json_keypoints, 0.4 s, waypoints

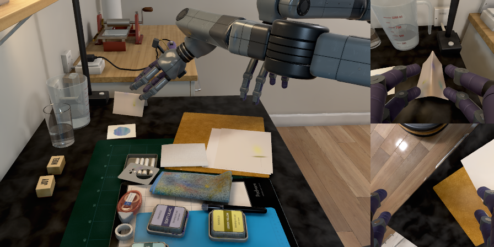R 613 67 851, 0 0 -100, 0 100 0, 151, tips 22 -87 176, 22 87 176, -22 87 176, -22 -87 176. L 944 294 836, 62 46 -64, 60 -80 0, 41, tips 22 30 176, 22 -30 176, -22 -30 176, -22 30 176. Camera 113 980 1267, 60 -65 -47, -74 -68 0
{"right": {"points": [613.0, 67.3, 971.3, 613.0, -18.3, 851.4, 612.9, 153.0, 851.3], "thumb": [22.1, -87.4, 176.0], "index": [22.1, 87.2, 176.1], "middle": [-22.1, 87.2, 176.1], "ring": [-22.1, -87.2, 176.1]}, "left": {"points": [869.6, 238.6, 912.5, 962.1, 269.6, 836.4, 925.7, 318.3, 836.2], "thumb": [22.2, 30.3, 176.1], "index": [22.1, -29.7, 176.1], "middle": [-22.1, -30.0, 176.0], "ring": [-22.1, 30.2, 176.0]}}

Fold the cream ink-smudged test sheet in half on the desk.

{"right": {"points": [613.1, 67.3, 971.3, 613.1, -18.4, 851.3, 613.1, 152.9, 851.3]}, "left": {"points": [872.1, 241.9, 909.0, 962.8, 274.3, 832.3, 930.0, 318.8, 832.2], "thumb": [22.2, 25.3, 176.1], "index": [22.1, -25.1, 176.1], "middle": [-22.1, -26.1, 176.0], "ring": [-22.1, 26.3, 176.0]}}
